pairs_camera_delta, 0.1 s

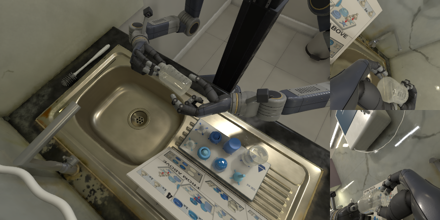R -17 -127 548, 72 65 -24, -58 37 -73, 28, tips 16 23 124, 24 67 125, 7 66 125, -10 43 56, -22 42 51. L 55 -63 523, -72 -64 24, 66 -75 -1, 64, tips 15 -7 125, 24 -86 125, 6 -86 125, -10 -40 66, -21 -40 59. Base. Camera 835, -4 -41 -91

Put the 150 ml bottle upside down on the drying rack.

R: position x=+0 y=+0 z=+0 grip=-15 thumb thumb_x=+2 thumb_y=+18 thumb_z=-4 index index_x=-1 index_y=-10 index_z=-3 middle middle_x=+0 middle_y=-7 middle_z=-2 ring ring_x=+0 ring_y=+0 ring_z=+0 little little_x=+0 little_y=+0 little_z=+0 | L: grip=-7 thumb thumb_x=+0 thumb_y=-3 thumb_z=+0 index index_x=+0 index_y=+5 index_z=+0 middle middle_x=+0 middle_y=+5 middle_z=+0 ring ring_x=+0 ring_y=+0 ring_z=+0 little little_x=+0 little_y=+0 little_z=+0 | base forward=+0 left=+0 turn_left=+0.0
